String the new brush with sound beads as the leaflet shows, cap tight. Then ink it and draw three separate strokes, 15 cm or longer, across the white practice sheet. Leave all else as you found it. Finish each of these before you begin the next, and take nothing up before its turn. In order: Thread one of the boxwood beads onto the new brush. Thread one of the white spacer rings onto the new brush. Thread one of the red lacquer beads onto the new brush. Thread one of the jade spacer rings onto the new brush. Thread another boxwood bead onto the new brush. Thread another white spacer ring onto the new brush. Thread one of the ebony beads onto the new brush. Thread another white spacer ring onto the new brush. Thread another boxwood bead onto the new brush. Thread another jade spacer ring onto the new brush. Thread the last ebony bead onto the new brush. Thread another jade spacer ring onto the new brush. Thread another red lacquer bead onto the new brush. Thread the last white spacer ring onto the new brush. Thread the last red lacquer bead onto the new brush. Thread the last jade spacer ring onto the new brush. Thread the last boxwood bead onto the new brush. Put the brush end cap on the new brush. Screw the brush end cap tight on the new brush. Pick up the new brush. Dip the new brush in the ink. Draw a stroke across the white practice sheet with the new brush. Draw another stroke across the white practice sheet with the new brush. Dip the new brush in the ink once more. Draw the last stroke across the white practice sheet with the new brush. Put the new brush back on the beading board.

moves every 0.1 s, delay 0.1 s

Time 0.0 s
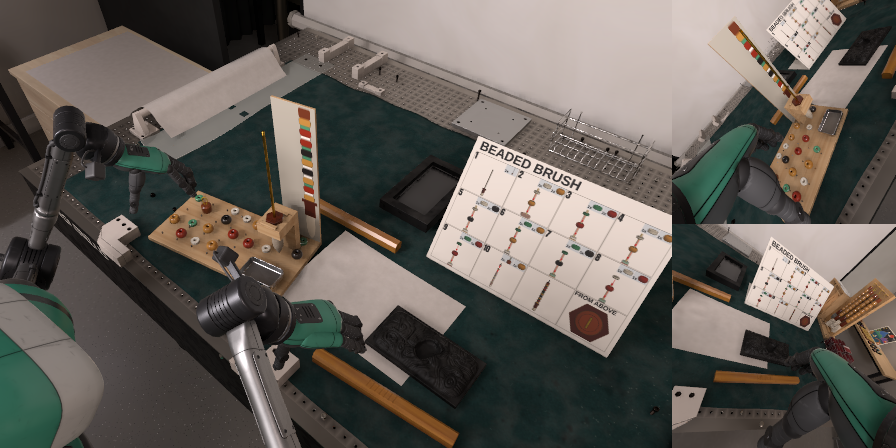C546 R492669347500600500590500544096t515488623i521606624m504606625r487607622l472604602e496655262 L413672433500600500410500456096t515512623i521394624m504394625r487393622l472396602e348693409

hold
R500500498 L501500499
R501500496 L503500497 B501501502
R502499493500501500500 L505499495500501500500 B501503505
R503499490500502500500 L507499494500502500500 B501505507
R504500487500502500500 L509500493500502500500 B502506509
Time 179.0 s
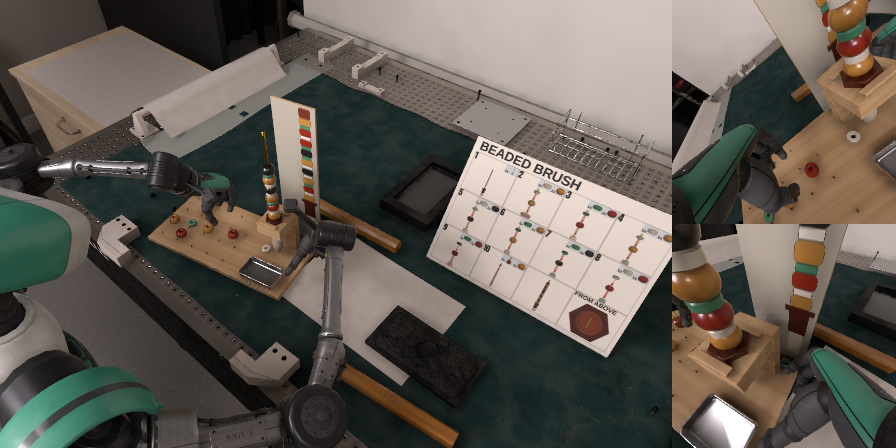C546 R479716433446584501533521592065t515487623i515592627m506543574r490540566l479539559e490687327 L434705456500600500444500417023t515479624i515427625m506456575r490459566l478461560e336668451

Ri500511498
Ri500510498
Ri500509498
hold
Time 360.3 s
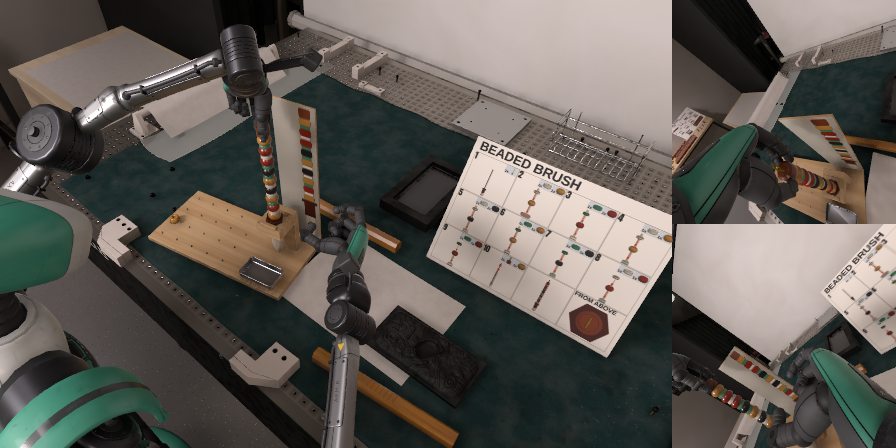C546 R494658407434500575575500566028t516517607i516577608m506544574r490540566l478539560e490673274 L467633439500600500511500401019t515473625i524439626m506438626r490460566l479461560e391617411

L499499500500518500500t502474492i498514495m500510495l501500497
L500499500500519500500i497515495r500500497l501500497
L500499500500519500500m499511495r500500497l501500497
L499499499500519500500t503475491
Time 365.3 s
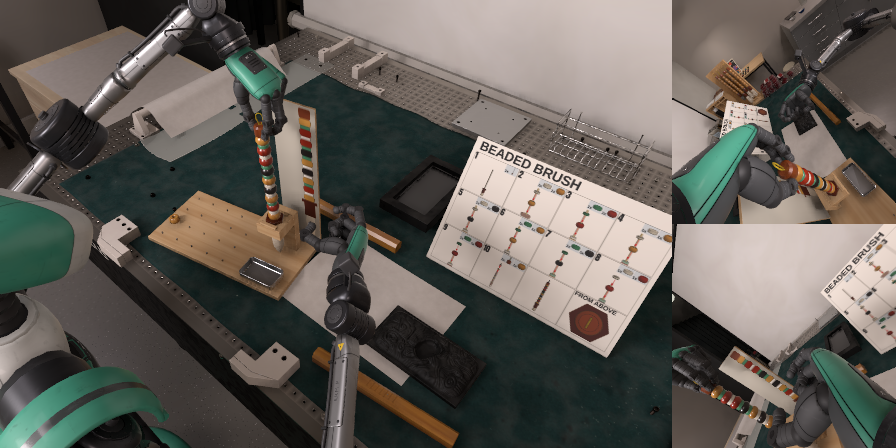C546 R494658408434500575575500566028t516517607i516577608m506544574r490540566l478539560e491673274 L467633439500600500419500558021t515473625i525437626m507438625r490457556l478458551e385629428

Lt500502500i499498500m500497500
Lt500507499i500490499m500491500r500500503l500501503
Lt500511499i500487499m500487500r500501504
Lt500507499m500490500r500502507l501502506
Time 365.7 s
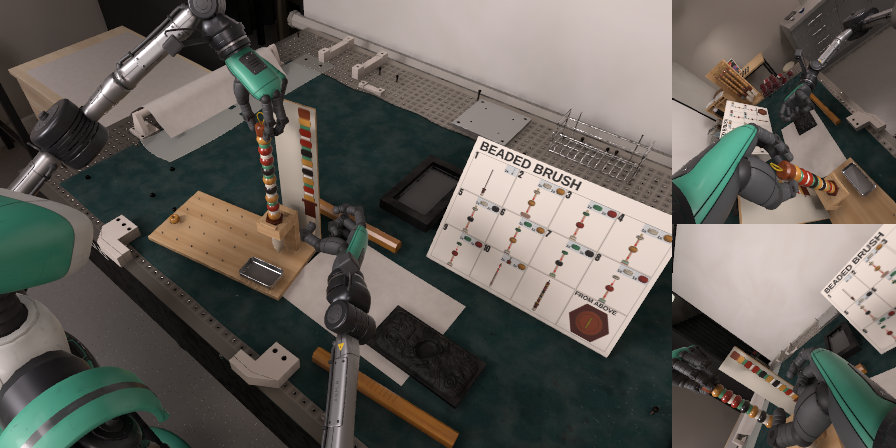C546 R494658408434500575575500566028t516517607i516577608m506544574r490540566l478539560e491673274 L467633439499600500419500558032t515478624i524431626m507431625r490458557l478459552e385629428

Lt500503500l501501504
Li499499500r500500504l500500503
Lr500500502l500500502
L500500500500498499500r500500502
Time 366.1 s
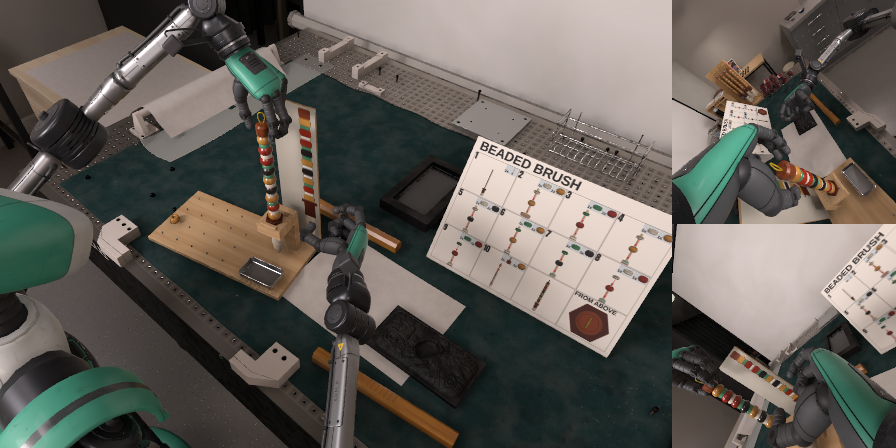C546 R494658408434500575575500566028t516517607i516577608m506544574r490540566l478539560e491673274 L467633439500600500419500558045t515483624i524423625m507423625r490459564l478460557e385629428

L500500500500495500500
L500500499500490500500r500500502l501500501
L500499499500486500500
L500499500500483500500l500500501
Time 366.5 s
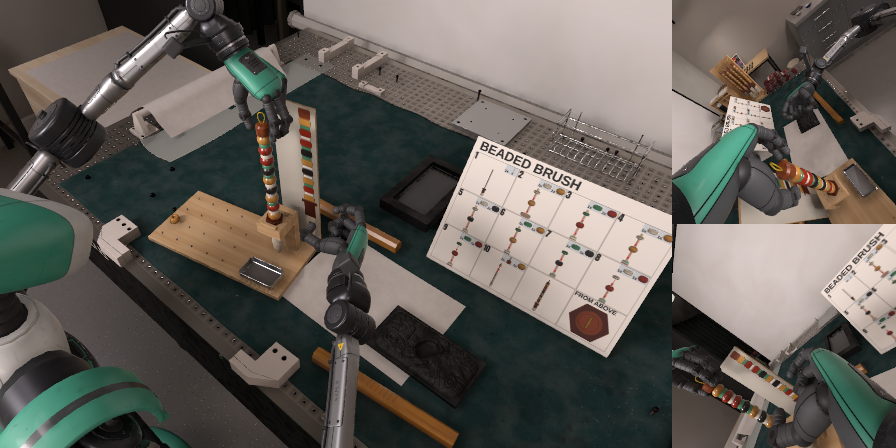C546 R494658408434500575575500566028t516517607i516577608m506544574r490540566l478539560e491673274 L467634439500600500413500550045t515483624i523423625m507423625r490459566l479461559e381630432

L500499500500481500500
L500499500500481499500
L499499500500482499500
L499500500500482500500
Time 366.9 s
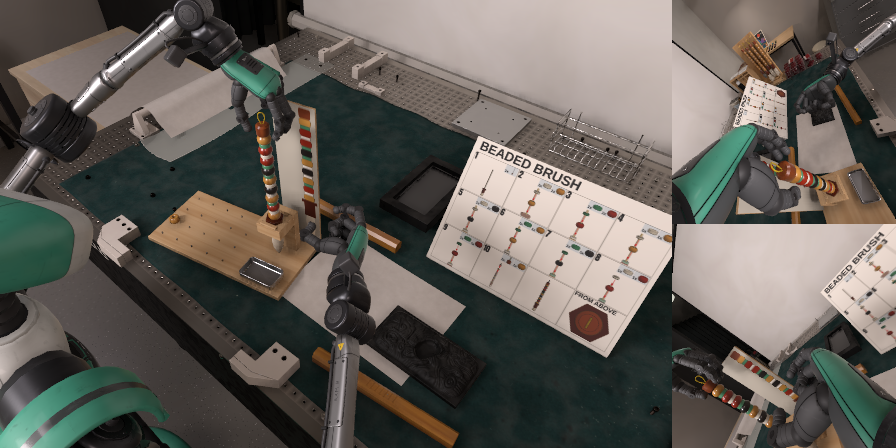C546 R494658408434500575575500566028t516517607i516577608m506544574r490540566l478539560e491673274 L467633439500600500403500525045t515483624i523423625m507423625r490459566l478461559e375630436

L500500499500481500500e488493503
L501500499500481500500
L500499499500482500500
L500501500500482500500
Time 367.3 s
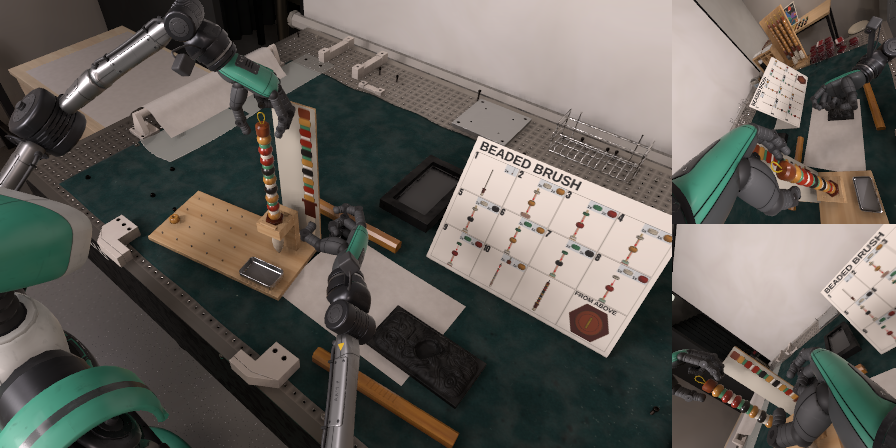C546 R494658407434500575575500566028t516517607i516577608m506544574r490540566l478539560e490673274 L467634439500600500400500495045t515483624i523423625m507423625r490459566l478461559e371628437

L500500501500481500500
L500499501501481500500
L500499500501482500500
L500499499500482500500
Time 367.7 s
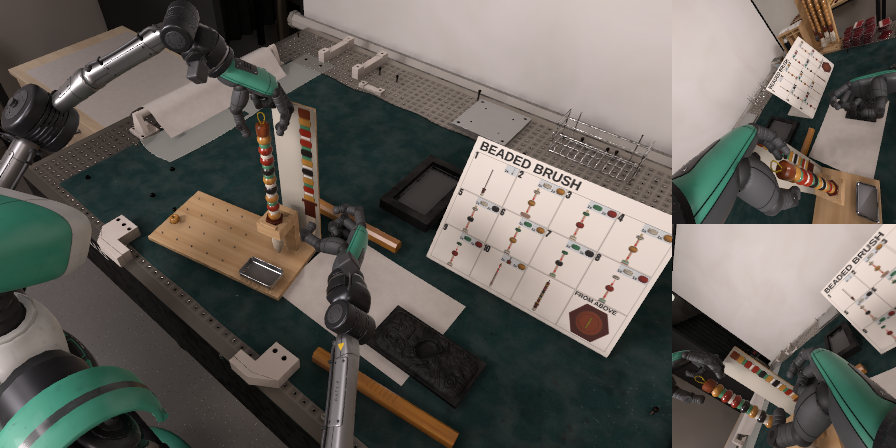C546 R494658408434500575575500566028t516517607i516577608m506544574r490540566l478539560e490673274 L467634439500600500404500472045t515483624i523423625m507423625r490459566l478461559e369625436

L500499499500482500500e500490493
L500500500500482500500e500489492
L500500500500482500500
L499499500500481500500
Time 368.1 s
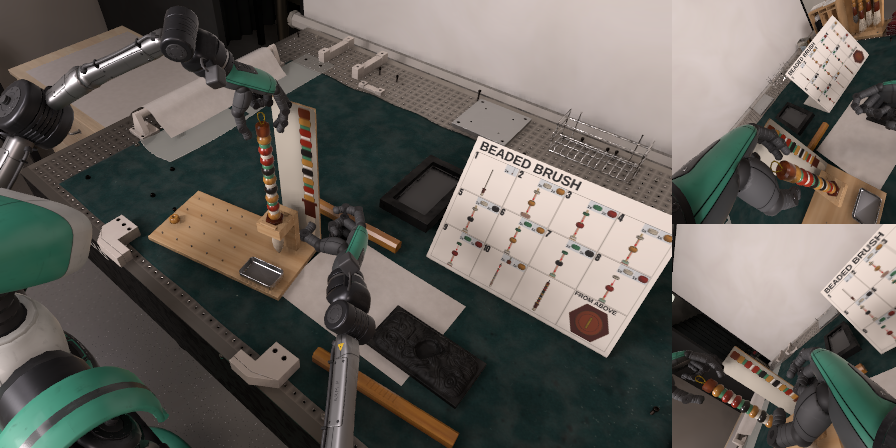C546 R494658408434500575575500566028t516517607i516577608m506544574r490540566l478539560e491673274 L467634439500600500415500448045t515483624i523423625m507423625r490459566l478461559e370622433

L499499500500481500500
L500499499500482500500
L500500500500482501500
L500500500501482501500
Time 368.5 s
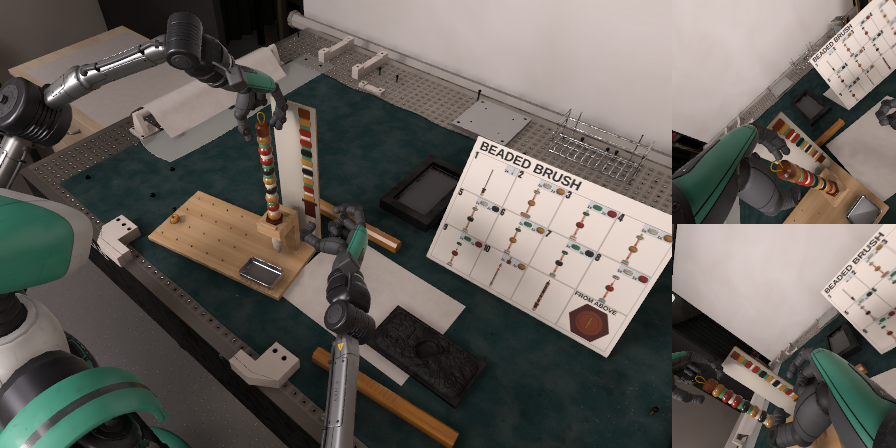C546 R494658407434500575575500566028t516517607i516577608m506544574r490540566l478539560e491673274 L467633439501600499431500427045t515483624i523423625m507423625r490459566l478461559e373619430

L500499501501481500500
L500499499500481500500
L500499500500481500500
L500499500500482500500e511494486
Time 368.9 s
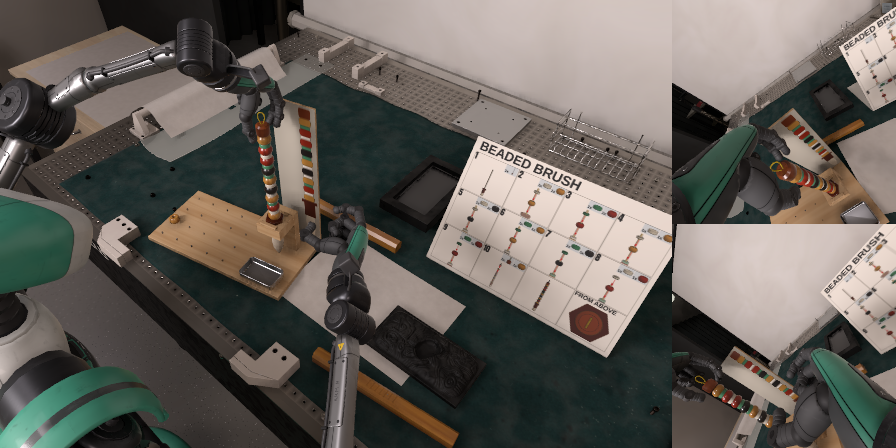C546 R494658408434500575575500566028t516517607i516577608m506544574r490540566l478539560e491673274 L467633439500600500454500411045t515483624i523423625m507423625r490459566l478461559e377617425

L499499500500482500500
L499499499500482500500
L499500499500482501500
L500500499500482501500
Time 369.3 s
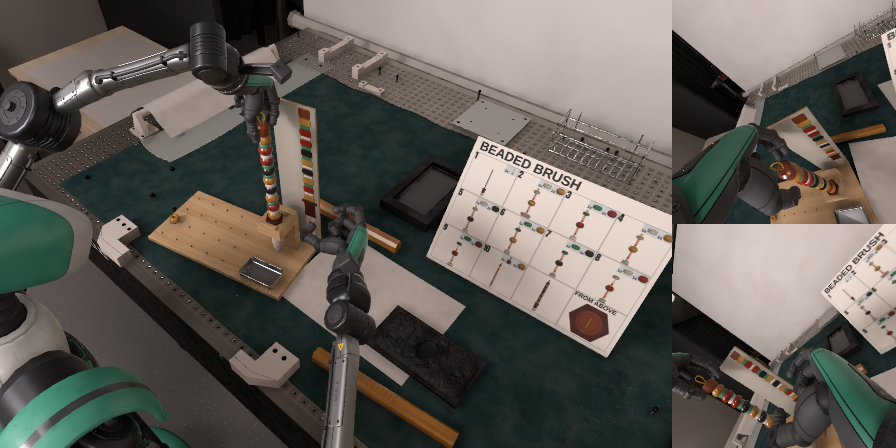C546 R494658407434500575575500566028t516517607i516577608m506544574r490540566l478539560e491673274 L467633439501600500478500402045t515483624i523423625m507423625r490459566l478461559e382616419

L500500500501481500500
L500500500501481500500
L499500500500482500500
L499500500500484500500
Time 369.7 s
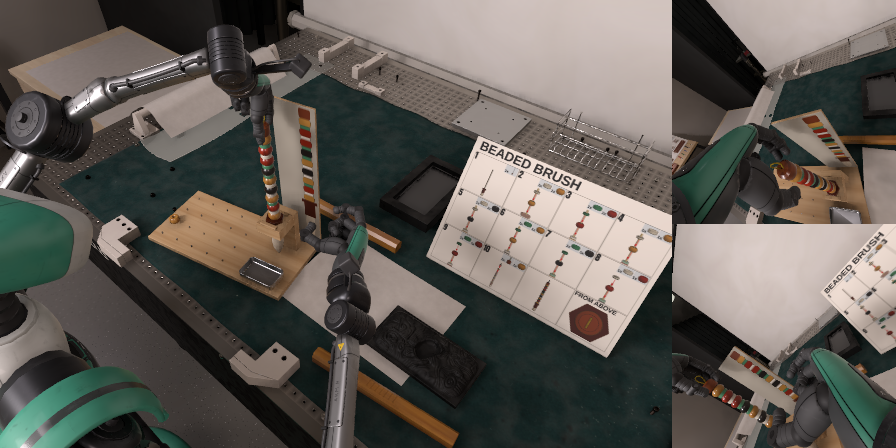C546 R494658407434500575575500566028t516517607i516577608m506544574r490540566l478539560e491673274 L467633439501600500508500400045t515483624i523423625m507423625r490459566l478461559e390617413

L499500501500487501500
L500500500500492501500
L500500500500496500500
hold
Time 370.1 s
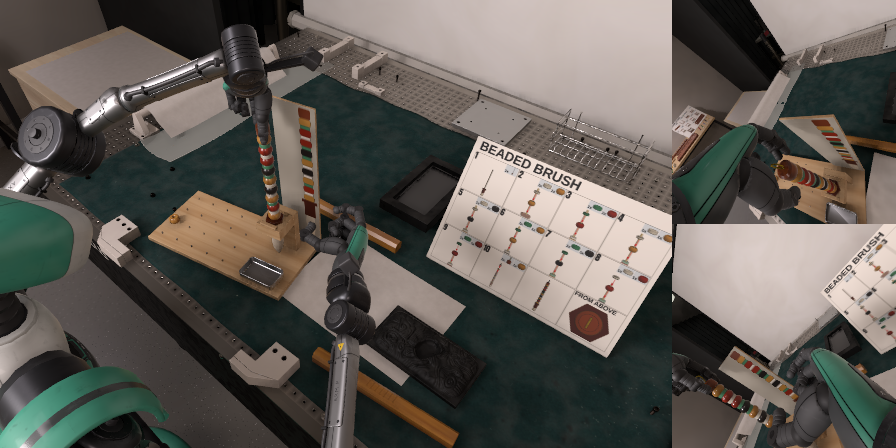C546 R494658407434500575575500566028t516517607i516577608m506544574r490540566l478539560e491673274 L467633439500600500521500402045t515483624i523423625m507423625r490459566l478461559e394619408

hold
hold
Lt500495500i500505500m499505500
hold
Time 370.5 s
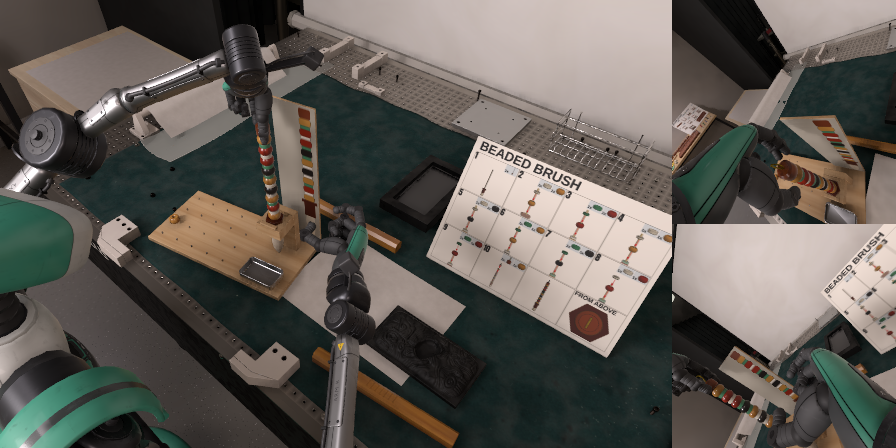C546 R494658407434500575575500566028t516517607i516577608m506544574r490540566l478539560e491673274 L467633439500600500522500402040t515481624i523426625m506426625r490459566l478461559e394619408

Li500505500m500505500
Lt500496500i500505500m500505500
Li500505500m500504500
Lt500496500i500505500m500505500
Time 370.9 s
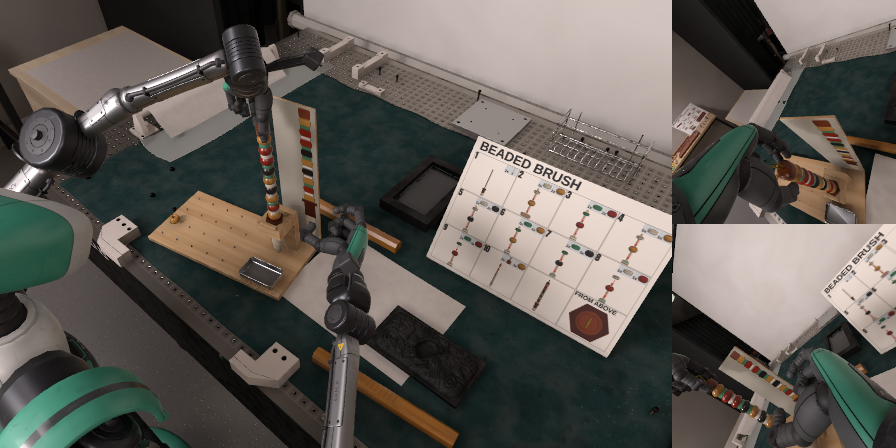C546 R494658408434500575575500566028t516517607i516577608m506544574r490540566l478539560e491673274 L467633439500600500521500402030t515477624i523432625m506431625r490459566l478461559e394619408

Lt500496500i500505500m500505500
Lt500496500i500505500m500505500
Lt500496500i500505500m500505500
Lt500501500i500501500m500505500
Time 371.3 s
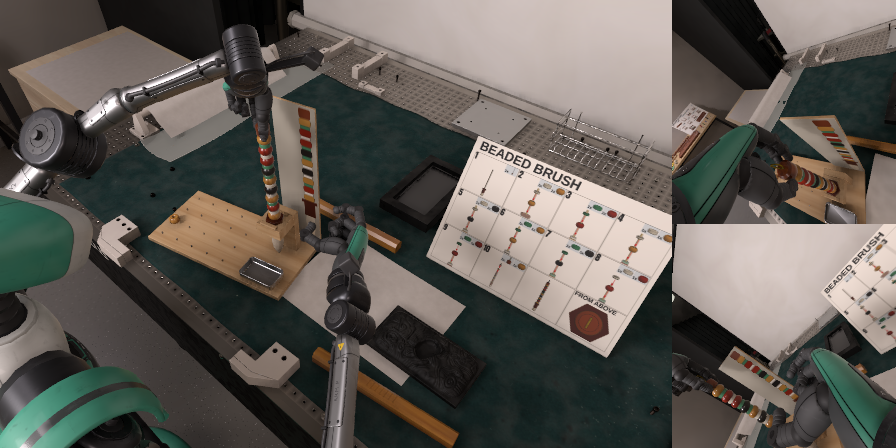C546 R494658408434500575575500566028t516517607i516577608m506544574r490540566l478539560e491673274 L467633440500600500521500402021t515473625i524437626m506437625r490459566l478461559e394619408

L500500499500502500500t500495499i500503499m500502499
L500500499500506500500t502482495i499508497m500506497r500500497l501500498
L500500499500511500500t502476492i498511496m500508496
L499500500500515500500t502478493r500500497l501500497e482492515
L499499500500517500500i498512496m499509496r500500497
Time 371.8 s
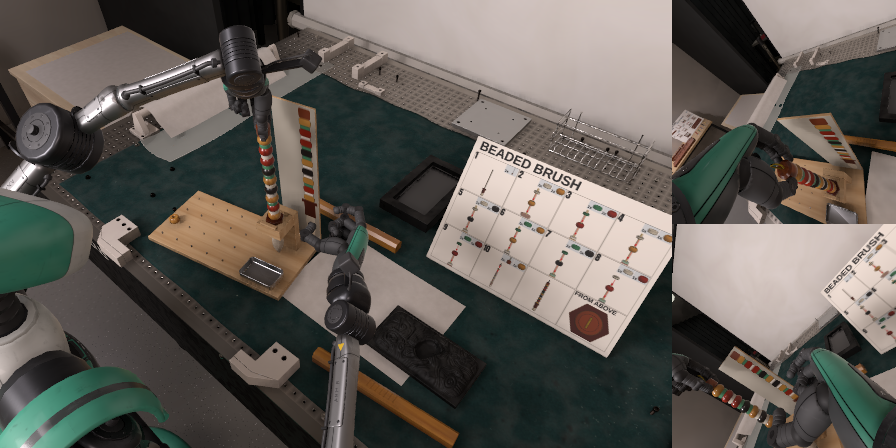C546 R494658408434500575575500566028t516517607i516577608m506544574r490540566l478539560e491673274 L467634439500600500508500400018t516471624i524438625m506438625r490459564l479461557e389617412

L499499500500518500500l500500498
L500499500500519500500r500500497l500500498
L500499500500519500500
L500499500499518499500t501478493m500510496r500499497l500499498
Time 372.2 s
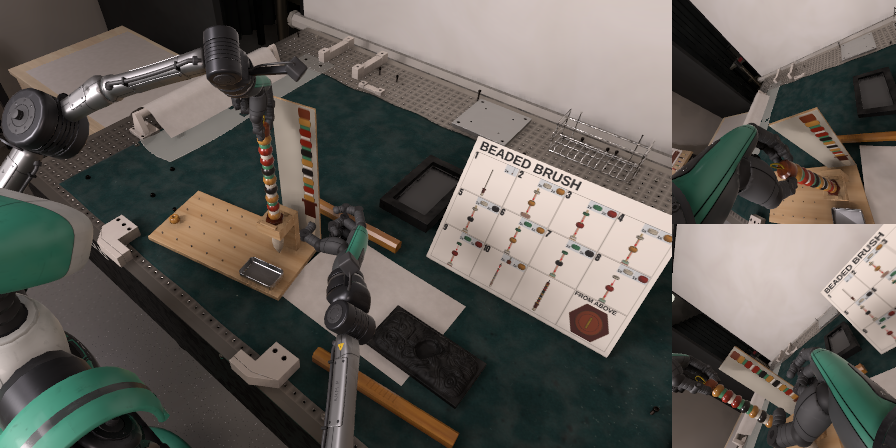C546 R494658408434500575575500566028t516517607i516577608m506544574r490540566l478539560e491673274 L467634439500600501484501401018t516471624i524438625m505439625r490459561l479461555e382616419

L500499500499518499500
L500499500500519500500t501477492i498513496r500499497l500499498
L500499499500519500500l500499498e486501512
L500499499500519500500r500499498e487501511
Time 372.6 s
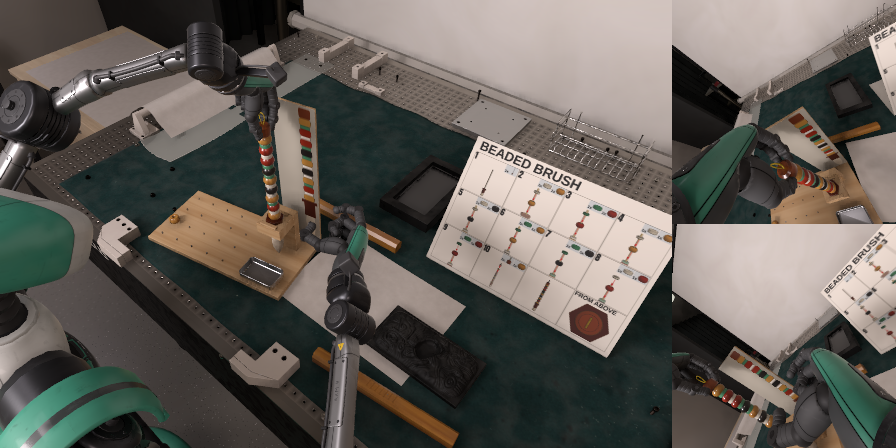C546 R494658408434500575575500566028t516517607i516577608m506544574r490540566l478539560e490673274 L467633439500600500459500409017t515471624i524438625m506439625r490458558l479459553e377617425

L500499499500518500500l500499499
L500499500500518500500
L500499499499519500500
L499499500499519500500
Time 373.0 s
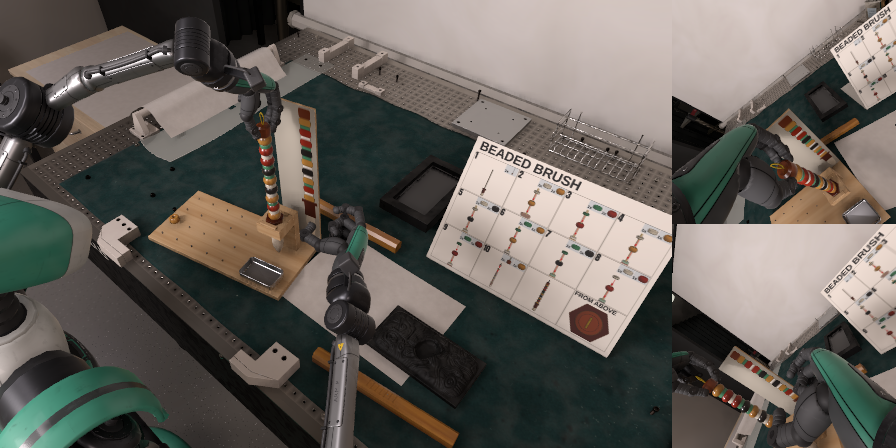C546 R494658408434500575575500566028t516517607i516577608m506544574r490540566l478539560e490673274 L468633439500600500434500425017t515471624i524438625m506439625r490458556l478458551e373618429

L499499500500518499500
L499499500500518499500
L500499499500519500500
L499499500500519500500e495505506
